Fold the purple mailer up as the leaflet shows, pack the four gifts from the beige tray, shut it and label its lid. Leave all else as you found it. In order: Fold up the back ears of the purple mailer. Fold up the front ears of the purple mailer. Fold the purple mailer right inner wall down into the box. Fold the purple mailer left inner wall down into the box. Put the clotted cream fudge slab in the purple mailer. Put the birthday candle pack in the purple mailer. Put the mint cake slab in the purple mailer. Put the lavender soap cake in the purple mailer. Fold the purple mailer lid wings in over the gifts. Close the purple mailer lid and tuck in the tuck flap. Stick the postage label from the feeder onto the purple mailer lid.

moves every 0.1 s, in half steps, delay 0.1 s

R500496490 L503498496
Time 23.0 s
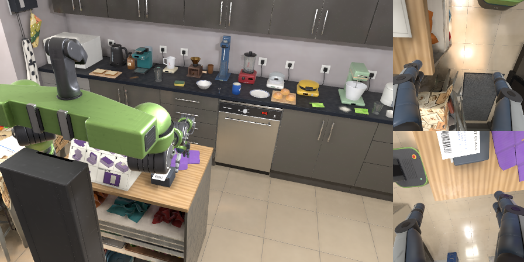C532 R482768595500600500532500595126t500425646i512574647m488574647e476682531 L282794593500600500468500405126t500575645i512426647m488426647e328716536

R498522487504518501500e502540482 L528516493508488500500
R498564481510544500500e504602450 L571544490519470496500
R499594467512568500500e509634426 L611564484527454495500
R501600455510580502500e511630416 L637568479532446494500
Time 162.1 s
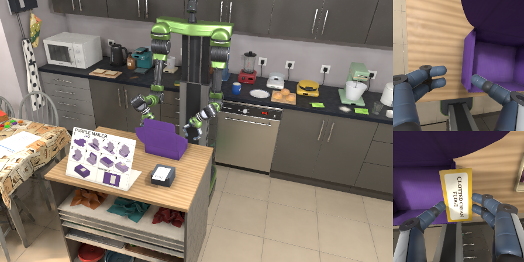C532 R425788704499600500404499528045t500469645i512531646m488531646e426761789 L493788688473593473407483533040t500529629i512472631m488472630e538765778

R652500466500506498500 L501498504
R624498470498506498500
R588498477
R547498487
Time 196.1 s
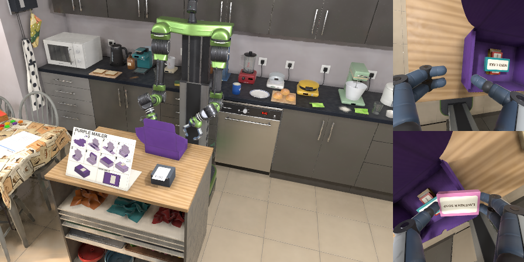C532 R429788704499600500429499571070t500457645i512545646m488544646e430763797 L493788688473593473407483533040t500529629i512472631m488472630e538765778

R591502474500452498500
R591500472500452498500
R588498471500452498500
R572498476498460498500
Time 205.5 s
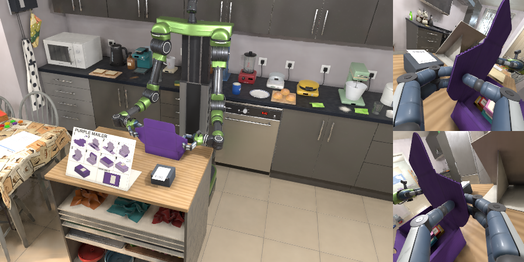C532 R407779686551508414416527453012t500485645i512514647m488514647e415760793 L479780659408509463462474589012t500514629i512485631m488485631e539757748

Rt500505500i500495500m500495500 Lt500495500i500505500m500505500
Rt500499500i500495500m500500499 Lt500501500i500505500m500500499
Ri500495500 Li500505500
Ri500495500 Lt500497498i500501499m500503498
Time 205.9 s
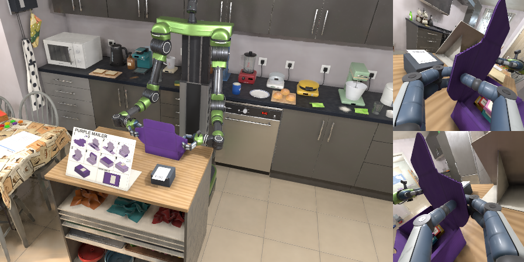C532 R407779686551508414416527453006t500487646i512509647m488512647e415760793 L479780659408509463462474589007t500512630i512490631m488487631e539757748

Rt500505499i500498499m500497500 Lt500493497i500502498m500506498
Rt500510496i500496497m500493498 Lt500490495i500503497m500508497
Rt500514495i500493496m500489497 Li500505497
Rt500512495i500491495m500490496 Li500505497
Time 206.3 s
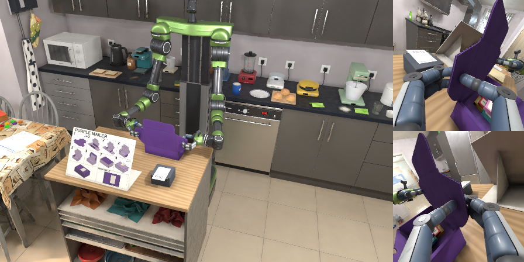C532 R407779686551508414416527453002t500489645i512507646m488511646e415760793 L479780659407509463462474589003t500510629i512491631m488489631e539757748

Rt500510496 Lm500507497
R506498509500506502500i500490495m500491496 L502498511498494500500
R517496526497518505500i500491496 L503496527495480497500
R529494539496532509500 L501496543491468496500
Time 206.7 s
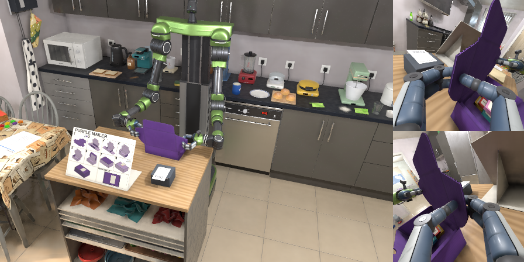C532 R408779686549508413415526454000t500491644i512507646m488510646e415761794 L479780659408509461461475588002t500510628i512492630m488489631e539757748

R538496542496538511500 L497496553489460494500
R542496535495540513500 L492498549489458494500
R542498525495540515500t500507497i500490496m500489496 L488498540487460491500
R538498516494540519500 L485500532486460489500t500497500i500505497m500507496
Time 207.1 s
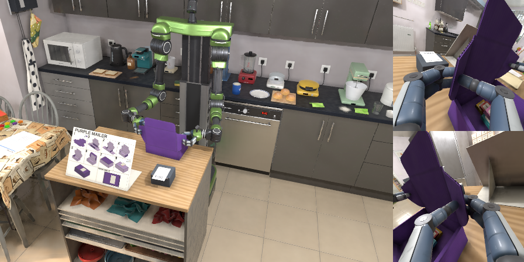C532 R412779692529509405406519473000t500493643i512507646m488511646e427765809 L479779666419509442441482579000t500506626i512492630m488489630e539764768

R534500511494538521500 L484500527482462486500
R535500509493538523500 L485502525482462486500
R535502509494538521500 L483502525482462488500
R537504508494538517500 L481504523486460491500
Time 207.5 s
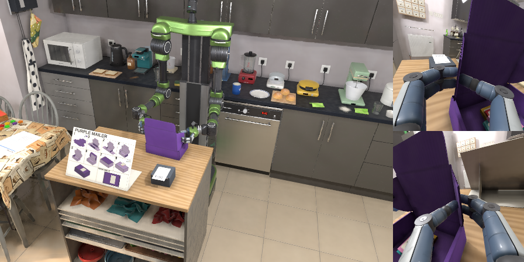C532 R417779694506508400400507495000t500493644i512507646m488508646e436766823 L477779670435508425424494565000t500507628i512492630m488491630e539766783

R538504504496540511500 L479504524489458496500
R540508506493538507500 L480508527490460500500
R538514512489534504500 L483514531489466504500
R534526521483522503500 L490524537484478507500
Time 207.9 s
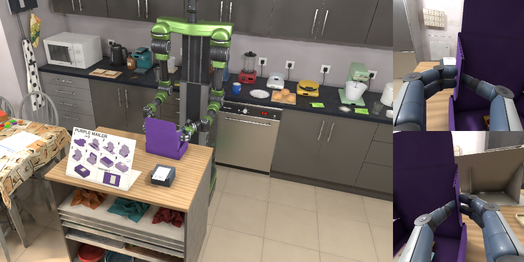C532 R422779695483504402402500517000t500492644i512507646m488507645e439764834 L474779673454504411411500546000t500507629i512491630m488491630e542766794

R528540532479508504500 L499536545480492508500
R522552541476494505500 L507548548476506509500
R516562544474484507500 L511558547475516511500
R509566538476480505500t500509496m500494497 L513562537477522512500
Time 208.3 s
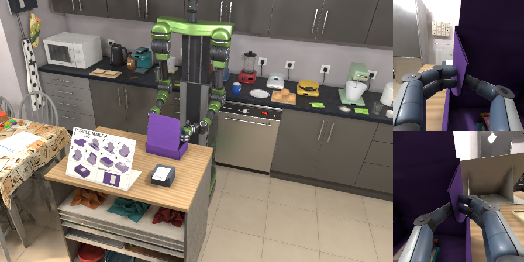C532 R426783700477493403403501523000t500491645i512507645m488507645e438763839 L474783679459493409409500541001t500509630i512490630m488491630e545765799

R502566531481478504500 L515562528483524511500t500494496m500504498
R498556522487480502500 L512552519488520508500
R497536514 L508532512
R500524508498492500500 Lt500493494
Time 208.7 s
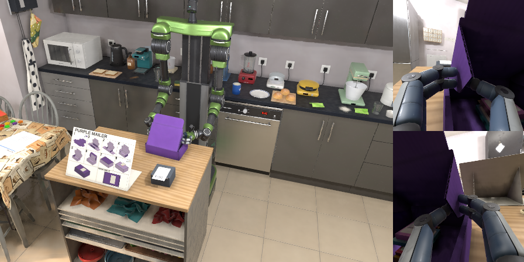C532 R427793706490479403401500510000t500490645i512506646m488507645e439764835 L476791684449482416415499552001t500509630i512490629m488491629e543765797

hold
hold
hold
R500502498
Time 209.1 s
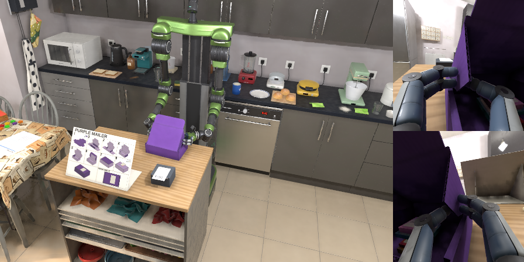C532 R427795707492479402400501508000t500490645i512506645m488507645e439765833 L478793685447483417416500554000t500508629i512491629m488491630e543765797

hold
L494506501495500503500t500496497i500504498m500504498
Lt500499499i500501499m500501499
Lt500501500i500499500m500499500
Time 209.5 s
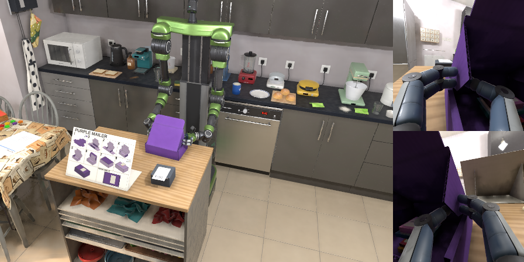C532 R427795707492480402400501508000t500490645i512506645m488507645e439764833 L478793685446481418416500555001t500509629i512491630m488490630e542765796

Lt500502500i500498500m500498500
Lt500504500i500497500m500497500
Lt500506500i500495500m500496500
Lt500516500i500486500m500486500
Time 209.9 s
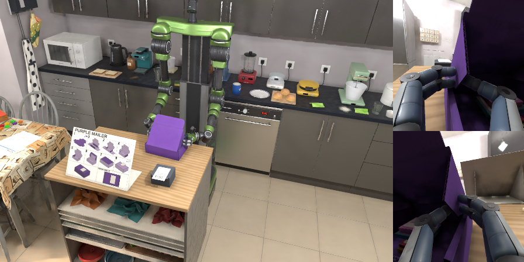C532 R427794706492479403400501508000t500490645i512506646m488507645e439764833 L477794686446480418417500555007t500511629i512488630m488487630e542765795

Lt500521499i500483500m500482499
Lt500521499i500488501m500482500
Lt500515498m500493500
Lt500509499m500500501
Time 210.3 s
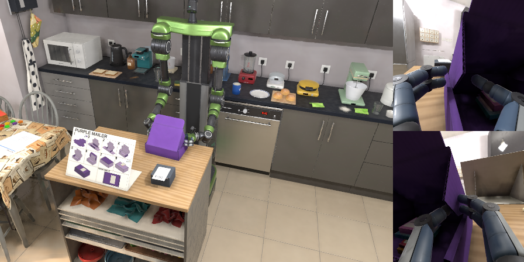C532 R427794706492479403400501508000t500490645i512506646m488507645e439764833 L477794686446480418417500555045t500533629i512473630m488470630e542765795

Lt500503500
L503500507t500502501
L525500536t500500501
L546492563502502502500t500499501
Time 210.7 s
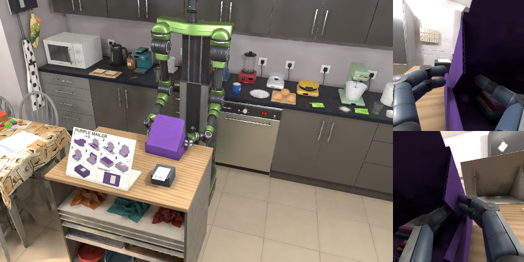C532 R427794706492479403400501508000t500490645i512506646m488507645e439764833 L478794686446480418417500555047t500536629i512472631m488471631e542765795

L550466574512522500500t500496501
L540436563525540499500t500494501
L532418541538550493500
L530412522550550486500t500496500
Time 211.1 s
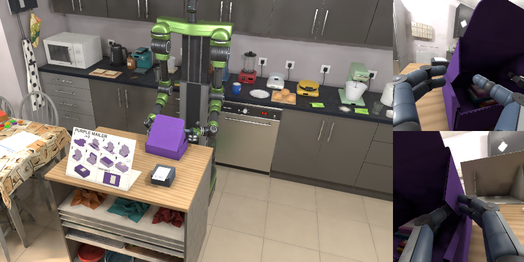C532 R427794706492479403400501508000t500490645i512506646m488507645e439764833 L485788697435487425425495566043t500532630i512472631m488472631e542764806

L533416511558542477500
L534420505559534469500
L534426505561526463500
L528428504560520457500
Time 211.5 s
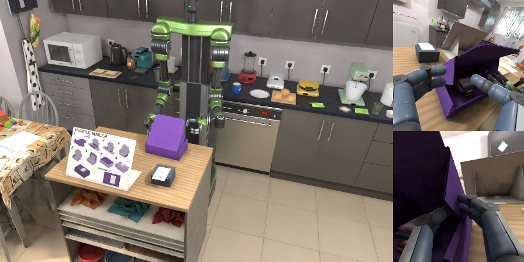C532 R427794706492479403400501508000t500490645i512506646m488507645e439764833 L489774700420517443440480578040t500529630i512472631m488472631e539764805

L516428503561512453500
L500426502559504451500
L477426503557498450500
L454430505555492450500
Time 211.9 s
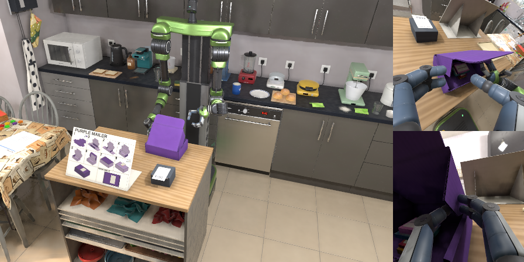C532 R427794706492479403400501508000t500490645i512506646m488507645e439764833 L491763700426556461439469573040t500529630i512472631m488472631e540766793

L430440504555486450500
L409454504553480450500
L395474505549476449500
L389494506545472448500
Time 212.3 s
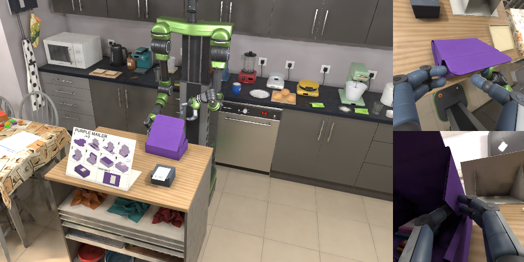C532 R427794706492479403400501508000t500490645i512506646m488507645e439764833 L480755701450584479424469557040t500529630i512472631m488472631e537765773

L390518508538468444500
L400532508532468445500
L425534509522474453500
L451528508513480466500
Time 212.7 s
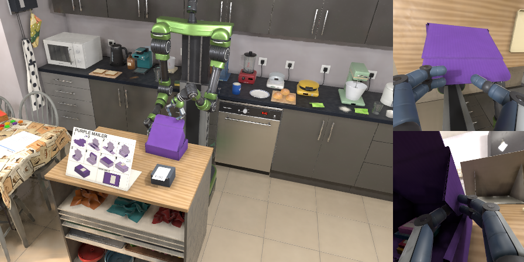C532 R427795706492479403400501508000t500490645i512506646m488507645e439764833 L463758702482598494408486537040t500529630i512472631m488472631e524760759

L476518505506488481500
hold
hold
hold
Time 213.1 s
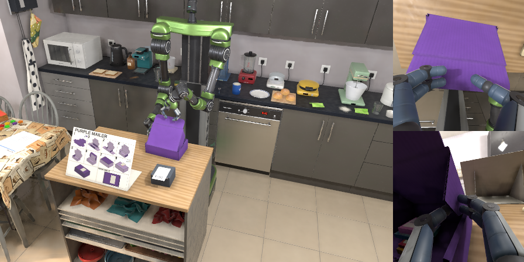C532 R427795706492479403400501508000t500490645i512506646m488507645e439764833 L458761703495600497405496530040t500529630i512472631m488472631e518758756

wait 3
L504500501
hold
hold
Ri500492497m500493497 L502500500
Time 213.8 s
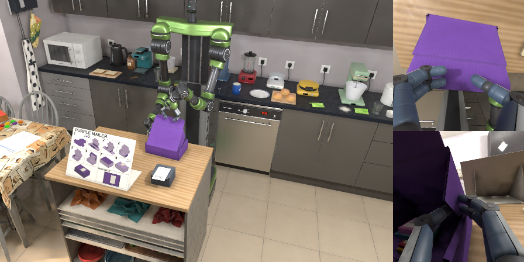C532 R427795706492479403400501508000t500490645i512506646m488507645e439764833 L459761703494600497405496530040t500529630i512472631m488472631e518758756

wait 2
L505510513492506498500
L511520525480508496500
L514528533469508502500
L512528533460504508500
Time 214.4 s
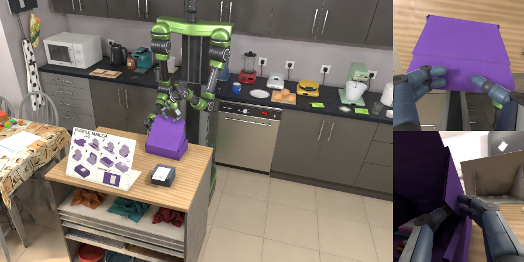C532 R427795706492479402400501508000t500491645i512506646m488507645e439764833 L459764705495599491406499533040t500529630i512472631m488472631e519759759

L511528529456502514500
L509530524454500517500
L509536518454500517500
L507542514453500519500
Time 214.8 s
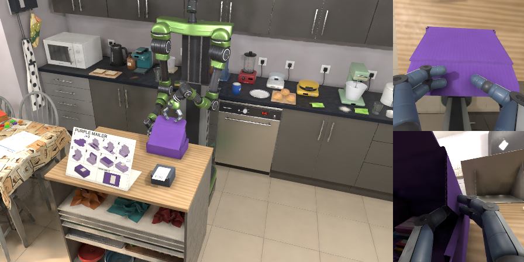C532 R427795707492480402400501508000t500490645i512505645m488507645e439764834 L461768709488593467406500534040t500529630i512472631m488473629e528764773

L505548507451500519500
L504554503451500519500m500497503
L501556496451500519500m500496504
L498554489451500519500
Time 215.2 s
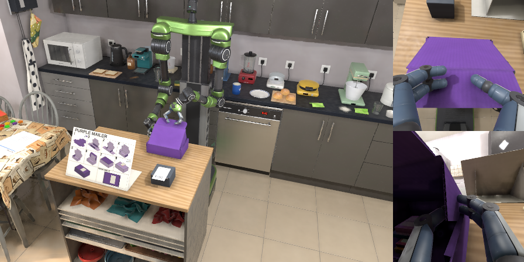C532 R427795707492481402400501508000t500490645i512505645m488507645e439764834 L461775709479579443406500534039t500529630i512472631m488474628e542766790

L495552483453500519500m500495505
Ri500495498 L494548478454500517500
L494540478462500515500m500495504
L495530483471500512500
